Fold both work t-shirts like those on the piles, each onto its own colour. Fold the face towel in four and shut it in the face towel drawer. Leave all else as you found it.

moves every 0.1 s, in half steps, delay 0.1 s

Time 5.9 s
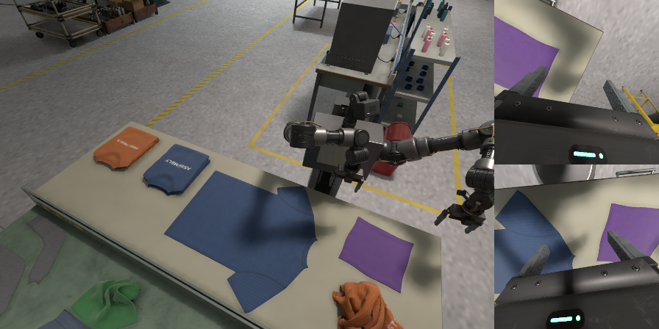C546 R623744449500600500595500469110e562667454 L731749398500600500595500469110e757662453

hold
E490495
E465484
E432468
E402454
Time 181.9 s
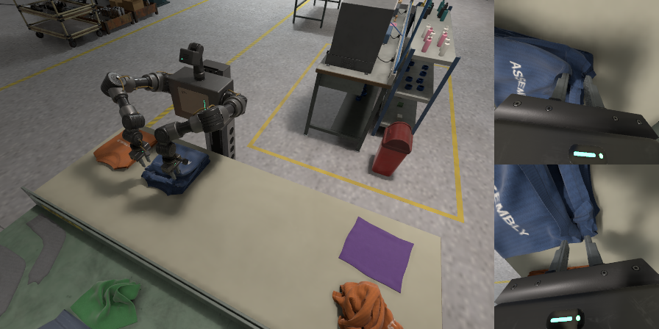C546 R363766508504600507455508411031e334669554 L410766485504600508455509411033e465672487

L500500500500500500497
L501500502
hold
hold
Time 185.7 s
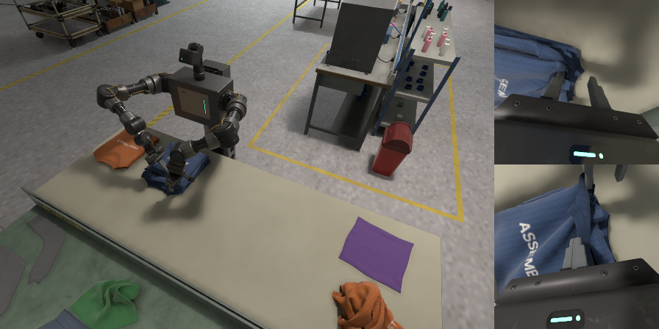C546 R396775501548585476455500411000e319690556 L408779475473595516454502411045e483688479

R542518481495500489500 L502516495498500505500
R529514486496502493500 L501512497498500505500
R514506493
hold
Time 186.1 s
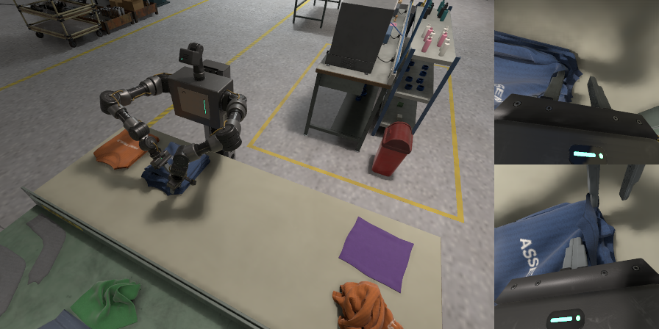C546 R401778499551582474454501411000e322696553 L408781474470594516454500411045e485691478

hold
R500500500
hold
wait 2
R507512496
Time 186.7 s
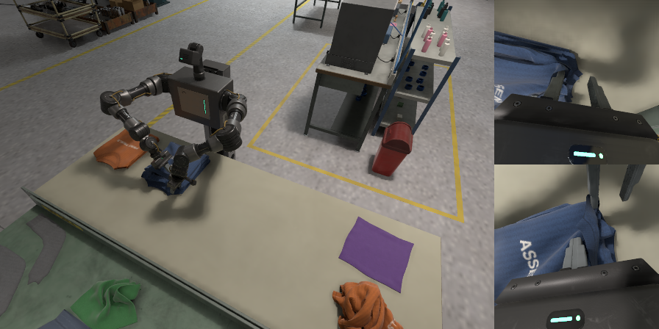C546 R401778499551582474454500411000e322696553 L408781474470594516454500411045e485691478

R515522495
R519528493
R518528491
R516528492
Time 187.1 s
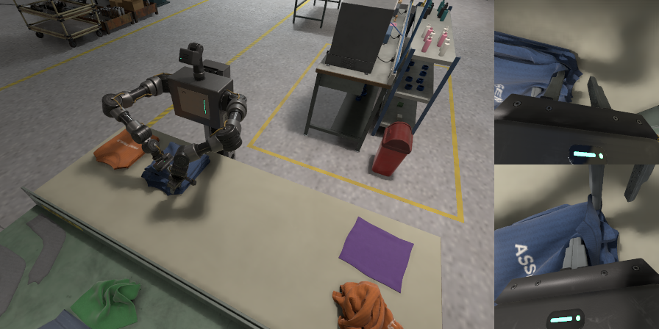C546 R405783497551582474454501411000e325699551 L408781474470594516454500411045e485691478

R517524494
R509516496
R506512499
hold
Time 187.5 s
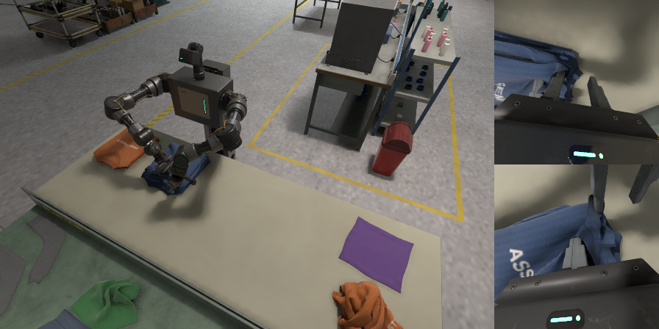C546 R406784497551582474454500411000e326701550 L408781475470594515454500411045e485691478

hold
hold
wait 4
L502494495
L502488490
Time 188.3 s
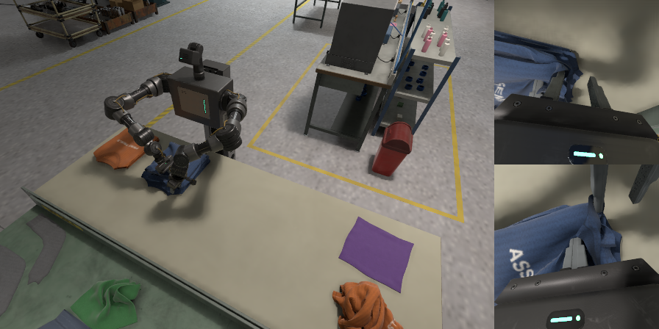C546 R406784497551582474454500411000e326701550 L408781474470594516454500411045e485691478

L504476485
L504470482e503474505
L505464479
L506464477
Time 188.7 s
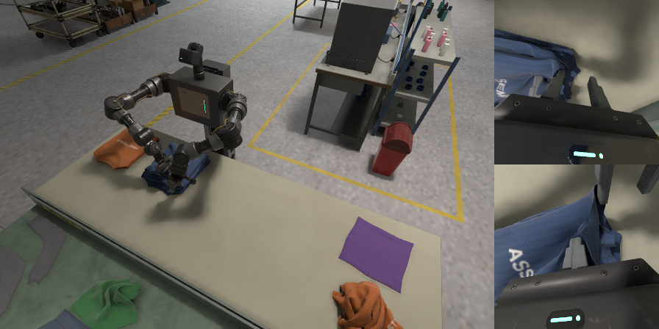C546 R406784497551582474454500411000e326701550 L408776472470594515454500411045e486686479

L506464477
L505466479
L504472482
L504480487
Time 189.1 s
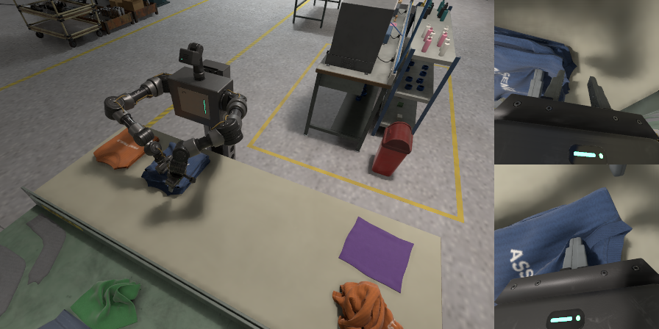C546 R406784497551582474454500411000e326701550 L409768468470594515454500411045e487683480

L503490492
hold
hold
hold
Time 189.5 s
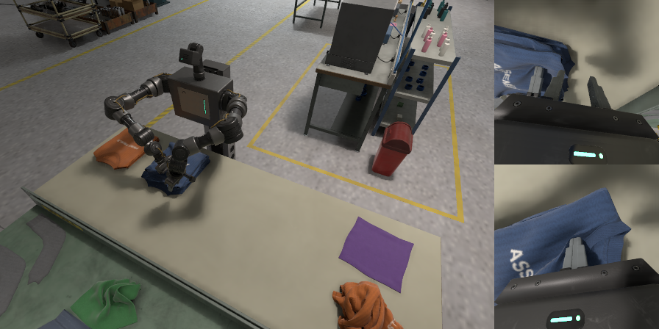C546 R406784497551582474454500411000e326701550 L410766467470594515454500411045e487682480

hold
L501502497
L502502495
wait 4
R497508508
R489504519 L501502497
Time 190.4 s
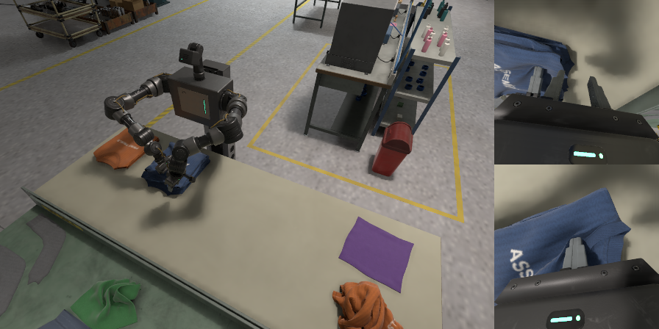C546 R406784497551582474454500411000e326701550 L410766466470594515454500411045e487682480

R482500527
R479496529
R484496521
hold
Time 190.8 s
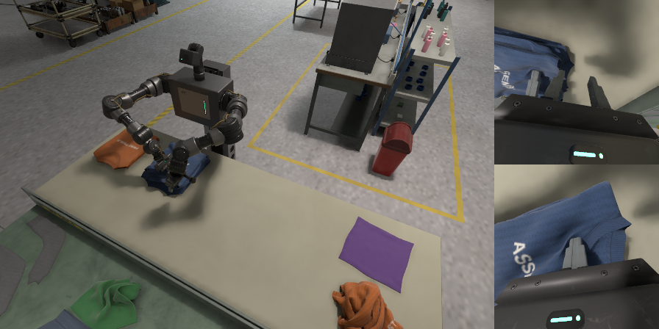C546 R402784502551582474454500411000e321701553 L410767466470594516454500411045e487682480

hold
hold
hold
hold
